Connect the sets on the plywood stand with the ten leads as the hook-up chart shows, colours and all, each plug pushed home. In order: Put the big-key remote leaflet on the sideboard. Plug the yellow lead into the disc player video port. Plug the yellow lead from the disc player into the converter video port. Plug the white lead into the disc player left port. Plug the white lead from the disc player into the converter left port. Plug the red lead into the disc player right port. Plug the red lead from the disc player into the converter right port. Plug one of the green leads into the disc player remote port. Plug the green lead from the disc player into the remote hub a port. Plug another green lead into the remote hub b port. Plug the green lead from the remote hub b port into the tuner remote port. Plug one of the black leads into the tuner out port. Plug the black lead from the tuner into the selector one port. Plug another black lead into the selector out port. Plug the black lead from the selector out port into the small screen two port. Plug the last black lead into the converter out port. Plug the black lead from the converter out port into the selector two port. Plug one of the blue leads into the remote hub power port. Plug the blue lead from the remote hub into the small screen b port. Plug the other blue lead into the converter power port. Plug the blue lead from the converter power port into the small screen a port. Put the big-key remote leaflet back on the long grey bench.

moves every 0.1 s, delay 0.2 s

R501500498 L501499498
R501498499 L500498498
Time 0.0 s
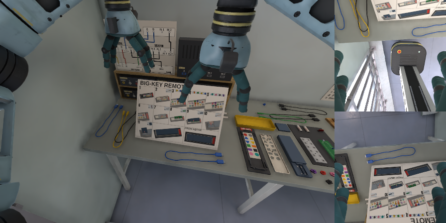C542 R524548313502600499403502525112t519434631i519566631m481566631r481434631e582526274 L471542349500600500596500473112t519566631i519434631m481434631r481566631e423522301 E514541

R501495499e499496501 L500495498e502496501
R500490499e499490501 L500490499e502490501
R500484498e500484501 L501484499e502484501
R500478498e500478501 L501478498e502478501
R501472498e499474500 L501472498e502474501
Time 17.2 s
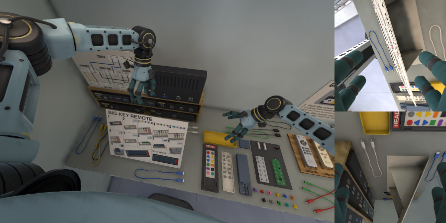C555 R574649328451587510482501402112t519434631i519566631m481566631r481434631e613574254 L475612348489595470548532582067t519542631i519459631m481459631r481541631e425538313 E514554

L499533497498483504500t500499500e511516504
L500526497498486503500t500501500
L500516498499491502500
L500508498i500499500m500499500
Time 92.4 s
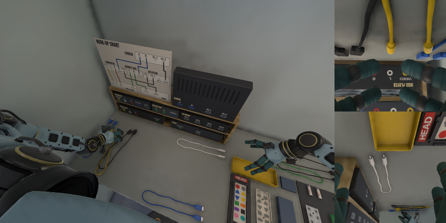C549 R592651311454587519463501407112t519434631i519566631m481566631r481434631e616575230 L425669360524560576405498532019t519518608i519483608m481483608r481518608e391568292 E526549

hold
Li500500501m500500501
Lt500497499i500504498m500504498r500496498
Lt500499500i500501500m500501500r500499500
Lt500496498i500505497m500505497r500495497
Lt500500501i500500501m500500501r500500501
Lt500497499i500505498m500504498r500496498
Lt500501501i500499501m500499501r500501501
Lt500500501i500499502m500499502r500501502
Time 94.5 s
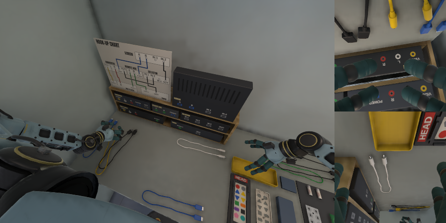C549 R592651311454587519463501407112t519434631i519566631m481566631r481434631e616575230 L428656358524558578412479543028t519522609i519478609m481478609r481522609e389559290 E526549

L508488496508514519500
L508489496508514519500t500502501m500498501r500502501
L508490497508514519500t500501501i500499501
L507490497508513519500t500502502i500498502m500498502r500502502
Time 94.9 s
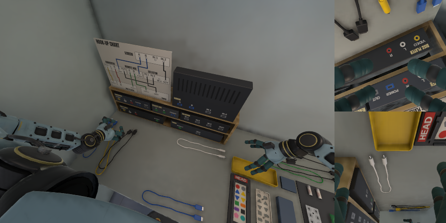C549 R592651311454587519463501407112t519434631i519566631m481566631r481434631e616575230 L432651356524557579426458553035t519526610i519475610m481475610r481525610e388556289 E526549

L507492497508513519500t500501501
L507493497508513519500t500502502i500498502m500498502r500502502
L506494497508513519500t500501501
L505495497508513519500t500503502i500497502m500497502r500503502
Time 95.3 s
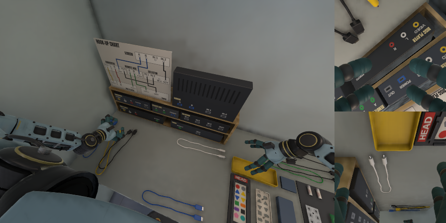C549 R592651311454587519463501407112t519434631i519566631m481566631r481434631e616575230 L435648356524555580446440558038t519527612i519473612m481473612r481527612e388554289 E526549

L504495497508513519500
L504496498508514519500t500504503i500496503m500496503r500504503
L504496498508514519500m500496503
L504497498508513519500t500505504i500495504m500495504r500505504
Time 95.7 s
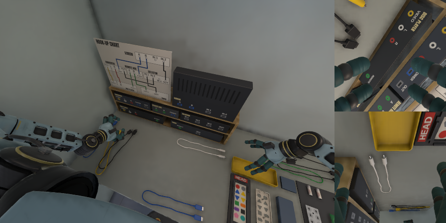C549 R592651311454587519463501407112t519434631i519566631m481566631r481434631e616575230 L437647355524554581469425559043t519530614i519470614m481471614r481530614e388554289 E526549

L503498498508513519500m500496503
L503498499508513519500t500505504i500495504m500495504r500505504
L502498499508513519500t500503502
L501498499508513519500t500504504i500496505m500496505r500504505
